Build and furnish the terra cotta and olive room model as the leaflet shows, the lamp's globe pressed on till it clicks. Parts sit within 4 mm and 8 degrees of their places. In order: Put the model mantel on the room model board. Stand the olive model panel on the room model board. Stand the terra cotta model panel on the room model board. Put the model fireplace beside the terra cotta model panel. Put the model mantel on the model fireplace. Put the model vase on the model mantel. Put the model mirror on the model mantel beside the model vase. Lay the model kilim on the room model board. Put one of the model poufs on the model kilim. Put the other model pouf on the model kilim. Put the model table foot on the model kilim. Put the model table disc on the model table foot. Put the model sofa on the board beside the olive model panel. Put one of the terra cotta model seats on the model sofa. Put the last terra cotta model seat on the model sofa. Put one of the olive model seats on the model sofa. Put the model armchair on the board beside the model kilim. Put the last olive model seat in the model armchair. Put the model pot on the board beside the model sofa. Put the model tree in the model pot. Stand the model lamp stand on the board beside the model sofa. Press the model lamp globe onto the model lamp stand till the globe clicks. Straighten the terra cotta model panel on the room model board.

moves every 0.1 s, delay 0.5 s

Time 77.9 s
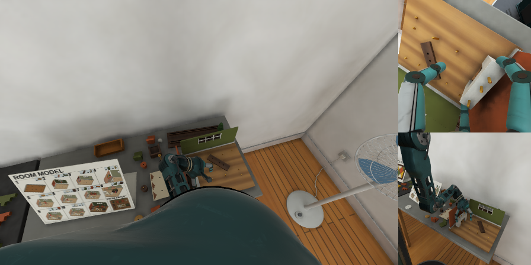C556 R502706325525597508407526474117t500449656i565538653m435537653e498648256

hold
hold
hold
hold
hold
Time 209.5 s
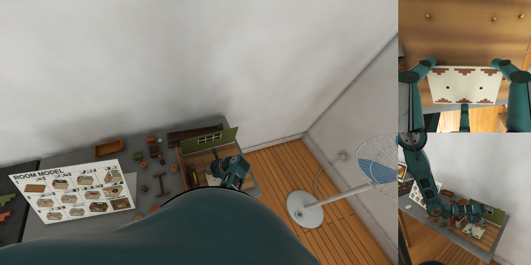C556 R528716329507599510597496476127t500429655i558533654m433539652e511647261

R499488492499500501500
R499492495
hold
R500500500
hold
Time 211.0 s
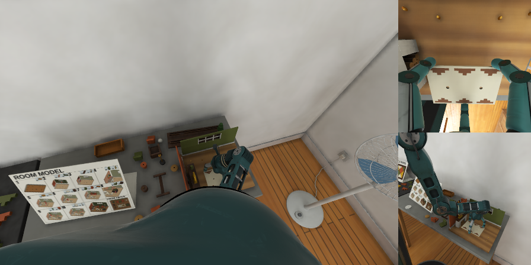C556 R525713330500600501597501477127t500429655i558533654m433539652e514645267

hold
R500501500
R500503500
R500503500
R501502500
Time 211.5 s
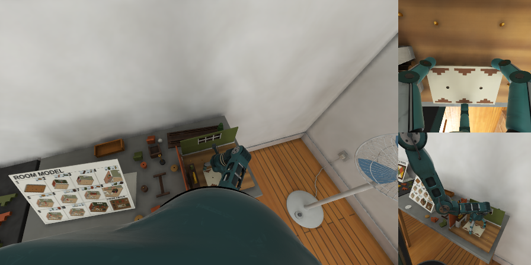C556 R525716332500600502597501477127t500429655i558533654m433539652e514645269

R501502500
R500503500
R500503500
R500503500
R500504499
R500504500
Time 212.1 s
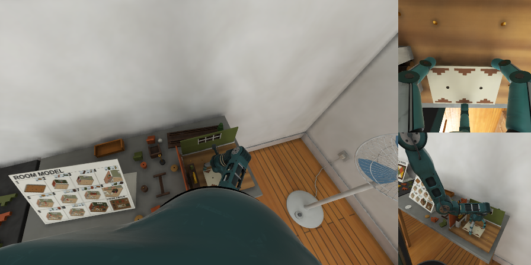C556 R525717332500600502597501477127t500429655i558533654m433539652e514645269

R500504500
R500503500
R500503500
R500503500
R500503500
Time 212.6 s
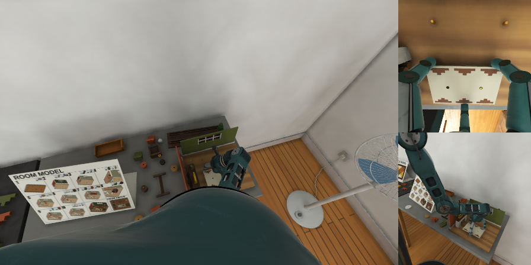C556 R525719332500600502597501477127t500429655i558533654m433539652e515645270

R500503500
R500503500
R500503500
R500503500
R499502500
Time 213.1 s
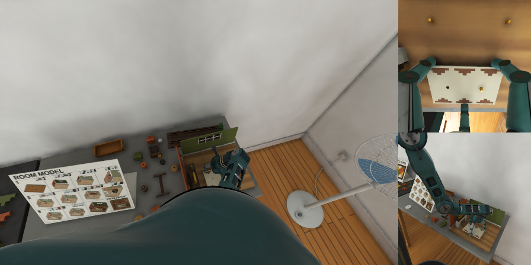C556 R525721332500600502597501477127t500429655i558533654m433539652e515644270

R499501500
R500500500
hold
hold
hold
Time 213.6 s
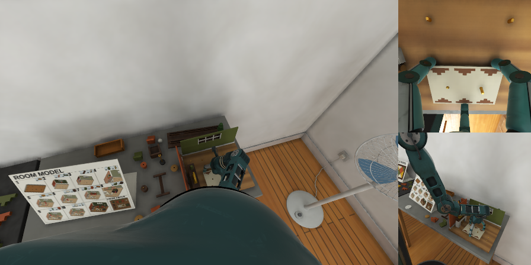C556 R525723332500600502597501477127t500429655i558533654m433539652e515644271

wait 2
R500501499t500502501i492495501m515491503
Rt500497500i500500501m508495503
Rt500491498i509505500m499500501
R500500500t500490498i513507499m496502500
Rt500491498i512507498
Rt500496499m496502499
R500495500t500500499i502501499
R499488500t500501500
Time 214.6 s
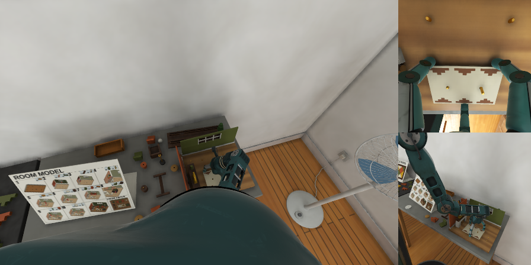C556 R525723332500600502597501477132t500425654i560535654m433539653e515644271

R499482500m500500501
R499481500m501500500
R500488500
hold
hold
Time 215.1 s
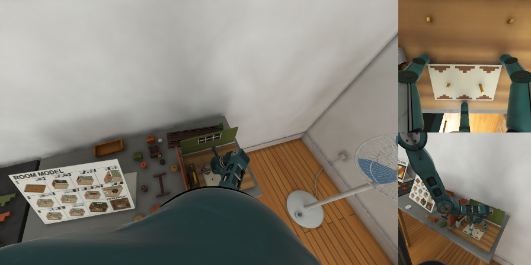C556 R525721332500600502597501477148t500418652i571541652m428541652e515645270

hold
R499491499505500499500t500503500i497498500m503498500
R497480496509501497500t500508500i493496500m508496500
R494472493511501495500t500512500i490494500m511494500
R490466490513501494500t500510500i490494500m510494500
R484461486513501495500t500507500i490494500m510494500
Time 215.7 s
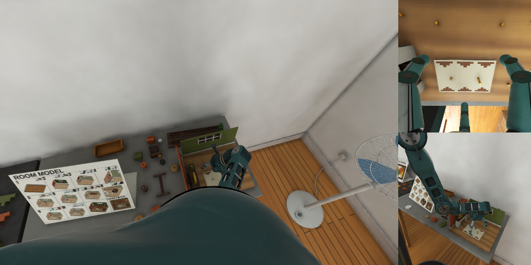C556 R525715332500600502597501477147t500418653i571541652m429541652e514645269

R477458483512500497500t500505500i490494500m511494500
R470458481510498498500t500505500i490494500m511494500
R463460478509495499500t500506500i490494500m511494500
R456464477507491500500t500508500i490494500m511494500
R452469478504488501500t500509500i490494500m511494500
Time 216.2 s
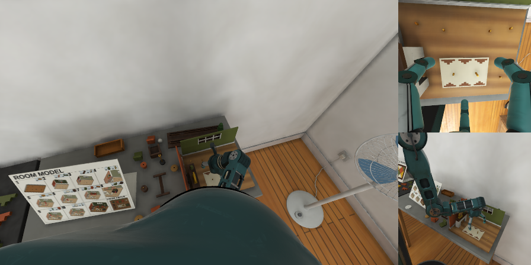C556 R522702329507598521597498476121t500431653i560534653m441534652e505649251

R449477477502485501500t500509500i490494500m510494500
R447484475500482501500t500509500i490494500m509495500
R446492473498480501500t500508500i495497500m504498500
R446501472496479502500t500511500i496497500m504498500
R447510470495478502500t500512500i497498500
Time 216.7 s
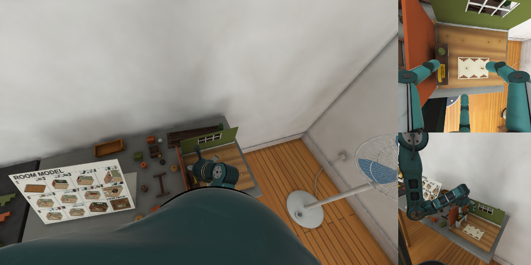C556 R503680319507593537599499485090t500440653i545526653m457525652e500648233

R448516469494478501500t500501499i497498499m503498499
R451521470494479500500t500504499i491495498m508496498
R452524471493479499500t500504500i499499500m501500500
R452527472492479498500t500506500i497498500m503498500
R452531473492480497500t500501500i503502501m497502501
